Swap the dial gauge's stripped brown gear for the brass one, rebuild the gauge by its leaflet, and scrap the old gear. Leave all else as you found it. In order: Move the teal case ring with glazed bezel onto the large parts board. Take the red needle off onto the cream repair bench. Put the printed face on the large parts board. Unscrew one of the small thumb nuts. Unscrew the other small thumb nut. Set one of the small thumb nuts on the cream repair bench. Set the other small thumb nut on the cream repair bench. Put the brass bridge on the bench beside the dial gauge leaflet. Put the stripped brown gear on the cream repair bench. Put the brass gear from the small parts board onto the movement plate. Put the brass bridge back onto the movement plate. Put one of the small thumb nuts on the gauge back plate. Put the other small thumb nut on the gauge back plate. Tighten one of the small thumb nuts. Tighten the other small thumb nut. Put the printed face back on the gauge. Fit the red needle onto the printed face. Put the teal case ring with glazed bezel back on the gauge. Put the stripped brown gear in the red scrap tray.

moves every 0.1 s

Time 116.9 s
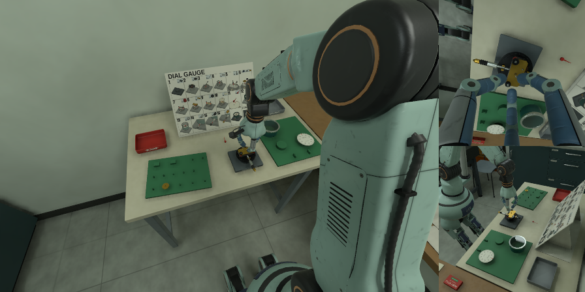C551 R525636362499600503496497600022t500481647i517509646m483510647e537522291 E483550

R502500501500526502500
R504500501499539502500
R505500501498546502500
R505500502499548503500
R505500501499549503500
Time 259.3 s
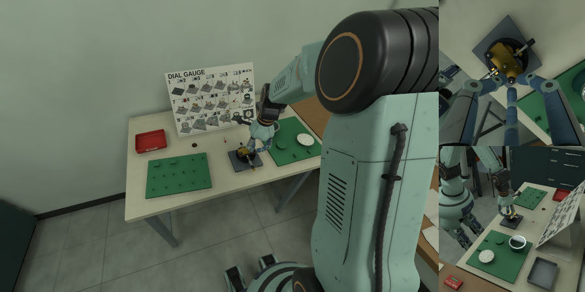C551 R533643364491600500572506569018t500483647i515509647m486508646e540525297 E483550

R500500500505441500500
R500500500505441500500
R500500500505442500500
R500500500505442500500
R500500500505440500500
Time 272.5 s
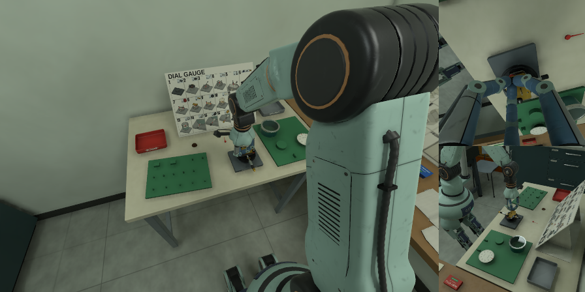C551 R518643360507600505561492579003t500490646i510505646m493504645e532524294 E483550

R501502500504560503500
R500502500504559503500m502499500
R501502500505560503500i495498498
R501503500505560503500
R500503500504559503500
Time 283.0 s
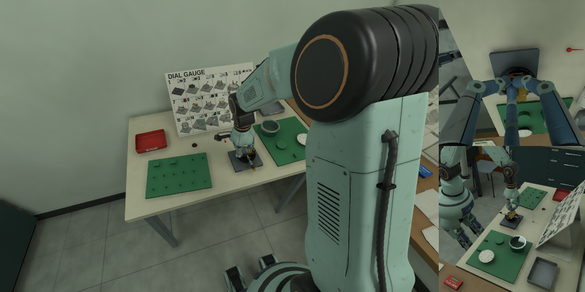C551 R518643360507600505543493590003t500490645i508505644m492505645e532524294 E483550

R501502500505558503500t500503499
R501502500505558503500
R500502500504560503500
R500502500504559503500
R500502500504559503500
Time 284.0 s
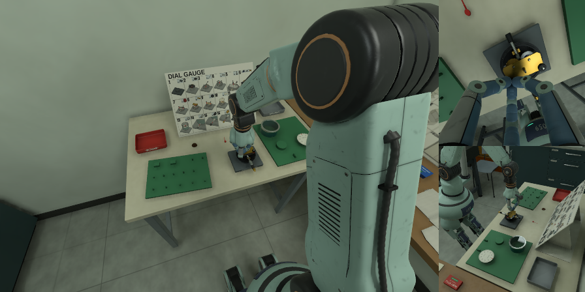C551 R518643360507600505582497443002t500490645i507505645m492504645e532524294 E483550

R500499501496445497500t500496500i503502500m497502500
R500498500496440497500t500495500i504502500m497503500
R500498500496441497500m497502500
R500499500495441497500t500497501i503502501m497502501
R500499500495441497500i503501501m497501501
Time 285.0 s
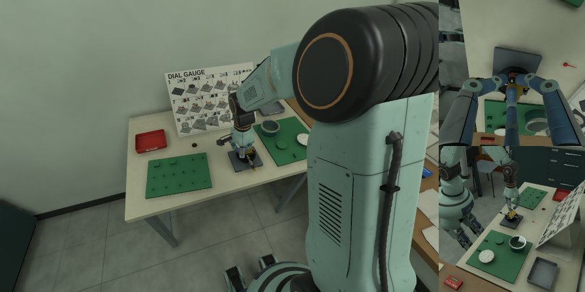C551 R518642360507600505494495600017t500483647i514508646m486508646e532523293 E483550

R500500500496441497500
R500500500496441497500
R500500500496440497500
R500500500495441497500
R501501500495441497500
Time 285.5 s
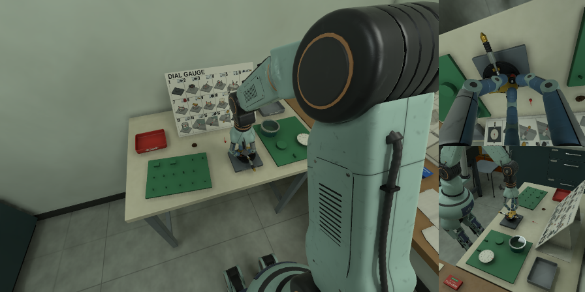C551 R519642360507600505408505538017t500483647i514508646m486509646e532523293 E483550

R500502500496442497500
R500503500496442497500
R500503500496440497500
R500502500496441497500
R500501500496442497500t500505500i497498501m503498501
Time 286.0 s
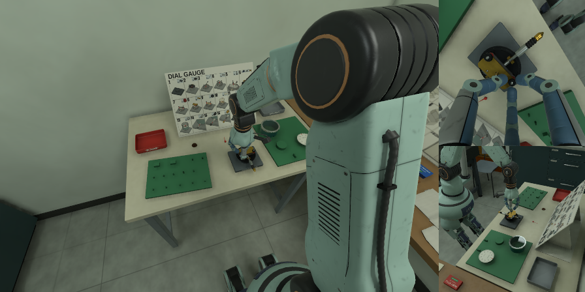C551 R519644360507600505425508434017t500483647i514508646m486509646e532524294 E483550

R500501500496442497500
R500501500496444497500t500505500i496498500m504497500
R500500500498465498500t500505500i495497500m505497500
Rt500500499i495497499m501500499
R500500500500498500500t500503498i496498498m505498497
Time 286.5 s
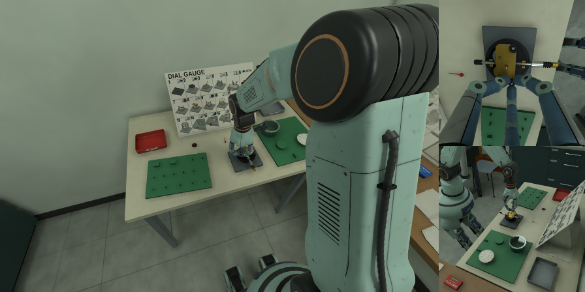C551 R519644360507600505480506402009t500487647i510506648m488507648e532524294 E483550

R500501500t500506497i494496496m509496495
Rt500505498i496498497m506497497
R500501500500505500500
R500501500502525501500i495497497m506497497
R500501500504547503500m507496497
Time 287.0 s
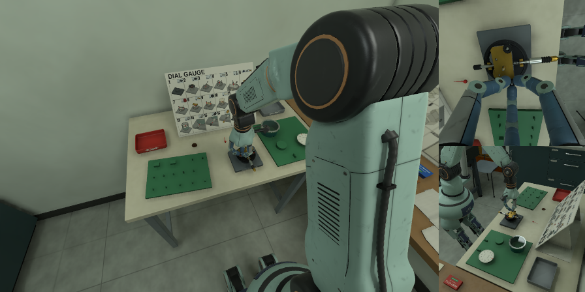C551 R519644360507600505457508410007t500489646i510505646m489507647e532524294 E483550

R500501500504557503500t500504498i493497496m507495496
R500501500504560503500
R500501500504559503500i493499497
R500500500504560503500
R500501501504560503500
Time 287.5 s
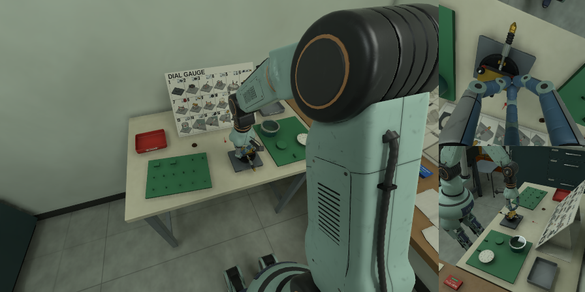C551 R519644360507600505400507500004t500491646i509505646m491505646e532524294 E483550

R500501501504559503500m505496498
R500502501504559503500
R500502501504559503500
R501502500505559503500i495498498m504498498
R501502500505560503500
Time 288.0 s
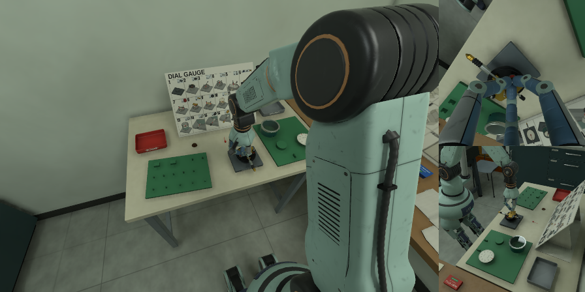C551 R519643360507600505456498590003t500491645i509504646m492504645e532524294 E483550

R500502500504559503500
R500502501504559503500
R501502500504560503500
R501502500504560504500
R501502500504559503500
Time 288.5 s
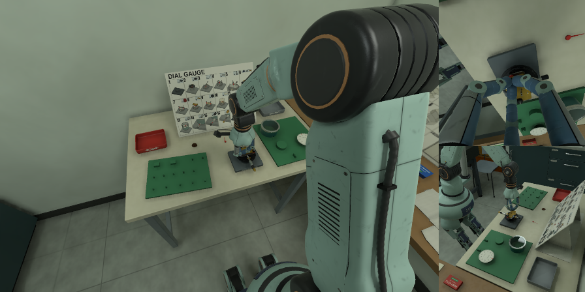C551 R518643360507600505561492579002t500491645i509504646m492504645e532524294 E483550

R501502500504560503500
R500502500505559503500
R500502500505560503500
R500502500504559503500
R500502500504560503500
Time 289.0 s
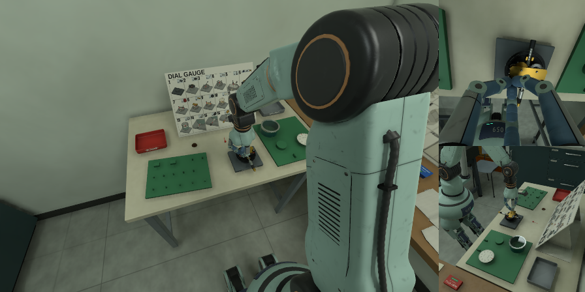C551 R518643360507600505598494480002t500491645i508503645m493504645e532524294 E483550

R501502500504559503500
R501502500504551503500i496499498m503498498
R500501501501510500500t500499500i498500499m501500499
R500500501497466498500t500495501i503503501m496502501
R500499500496446497500t500492501i507504501m494504501
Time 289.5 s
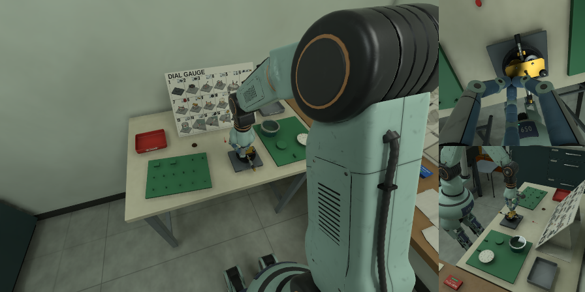C551 R519643360507600505593495463006t500488646i509505646m491505645e532524294 E483550

R501498500496442497500t500493501i507504501m493504501
R500498500496441497500m496503501
R500498500496440497500
R500499500496441497500
R500500500495441497500
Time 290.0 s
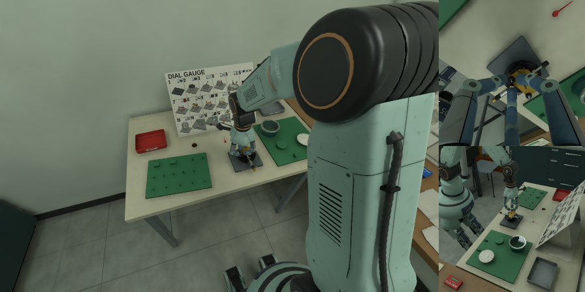C551 R519642360507600505573491568018t500483646i515508646m486509646e532523293 E483550

R500500500495442497500
R500500501496442497500
R500500500496441497500
R500500500496441497500
R500500500496441497500
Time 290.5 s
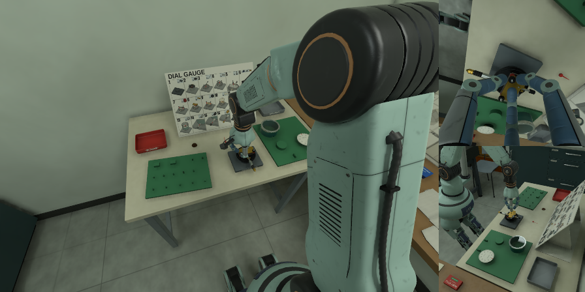C551 R519642360507600505472497596018t500483646i515508646m486509646e532523293 E483550

R500500500495442497500
R500500500495441497500
R500500500496441497500
R500501500496441497500
R500502500496441497500
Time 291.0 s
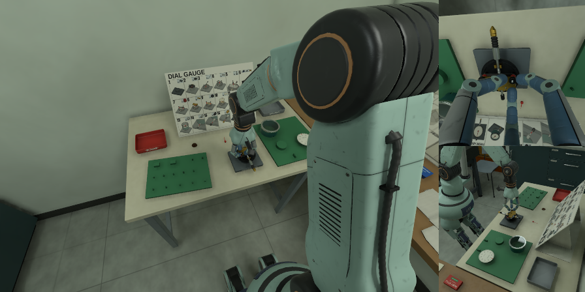C551 R519643360507600505402506516018t500483646i515508646m486509646e532524294 E483550

R500503500496441497500
R500503500496442497500
R500502500496442497500
R500501500496442497500t500504500i496498500m504497500
R500501500496440497500
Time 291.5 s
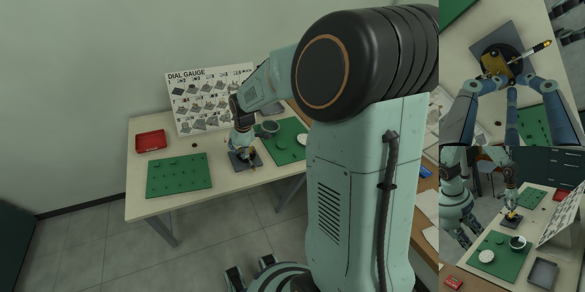C551 R519644360507600505442508419014t500485646i513508646m487507647e532524294 E483550

R500501500496445497500t500505500i496498500m504497500
R500500500498466498500t500504500i496498500m504497500
R500500500499488499500t500504500i496498500m501500500
Rt500501499i497498498m504499498
Rt500504497i494496495m508497495
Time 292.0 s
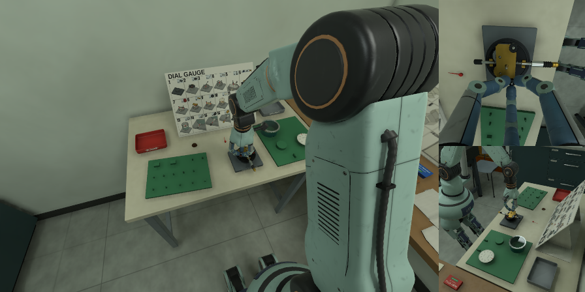C551 R519644360507600505480506402008t500488646i510506647m488505647e532524294 E483550

R500501500501504500500i495496496
R500500500502525501500t500501499i498498498m506499497
R501500500503547503500t500501500i497498499
R501501500504558503500t500501500m504499499
R500501500504559503500t500502499i496500498m504497498
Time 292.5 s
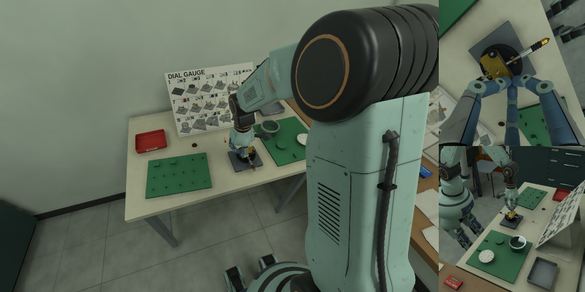C551 R519644360507600505422509438004t500490645i509504645m492506645e532524294 E483550

R500502500504559503500
R500502500504558503500i496501499m503496498
R500501500504559503500i496499499m504497498
R501501501504559503500
R501502501504560503500
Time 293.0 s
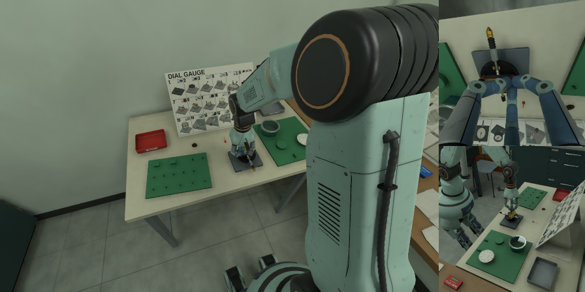C551 R518643360507600505410504543002t500491645i509503645m492505645e532524294 E483550

R501502500504560503500
R501502500504560503500
R501502500504559503500
R501502500504559503500
R501502500504560503500
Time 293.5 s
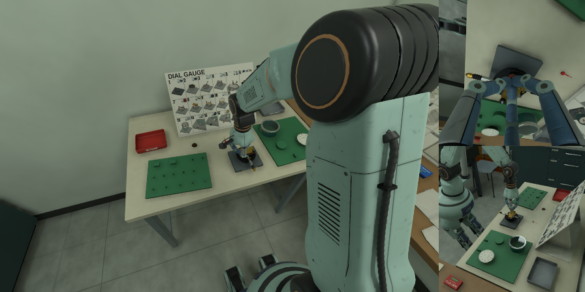C551 R518644360507600505500495600002t500491644i509503645m493504645e532524294 E483550

R501502500504558503500
R500502500504558503500
R500502500504559503500
R500502500504559503500
R500502500504559503500
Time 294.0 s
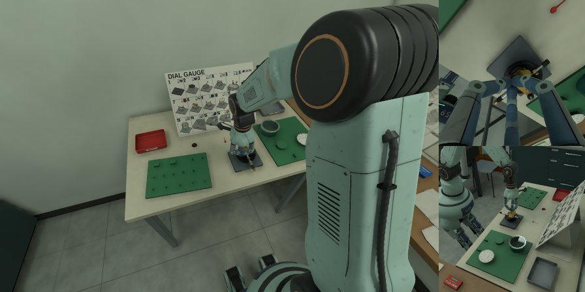C551 R518644360507600505589491544002t500491644i508503645m493504645e532524294 E483550

R500502500504559503500
R500502500504559503500
R500502500504560503500
R500502500504559503500
R500502501504551502500
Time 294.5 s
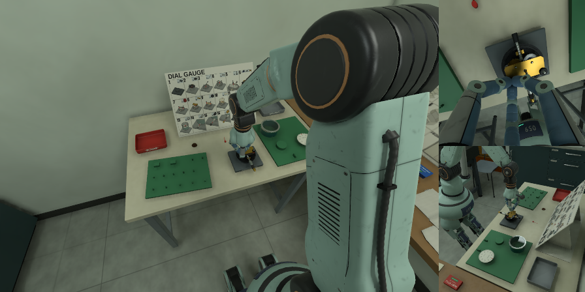C551 R519644360507600505581497441001t500491644i508503645m493505645e532524294 E483550

R500501501501511500500t500499500i499501499m500499499
R500500501498468498500t500495502i503504501m496502501
R500499501497448498500t500492502i506505502m493504502
R500498500496445498500t500493502i506504502m493505502
R500497499496444497500m495503501
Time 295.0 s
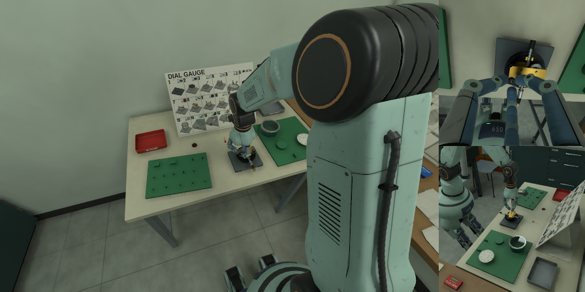C551 R519643360507600505600493502016t500483647i513508646m486508646e532524294 E483550

R500498500496444497500m498501500
R500499500496444497500
R500500500496444497500i501500500
R500500500496444497500
R500500500496445497500
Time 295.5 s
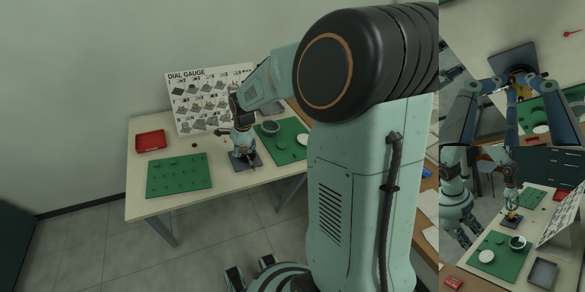C551 R519643360507600505546492588018t500483647i515508647m485509646e532524293 E483550

R500500501496445497500
R500500501496444497500
R500500500496444497500
R500501500496445497500
R500501500495444497500
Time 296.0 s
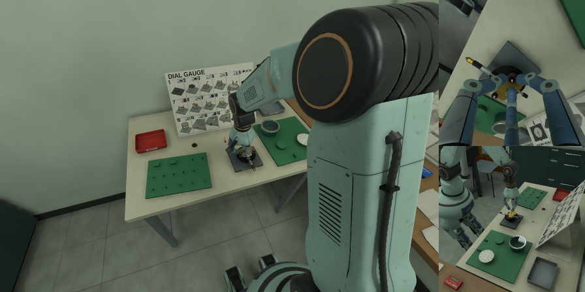C551 R519643360507600505445499584018t500483647i515508647m485508646e532524294 E483550

R500502500495443497500
R500503500496445497500
R500503500496445497500
R500502499496443497500
R500502500496444497500t500506500i496498500m504498500
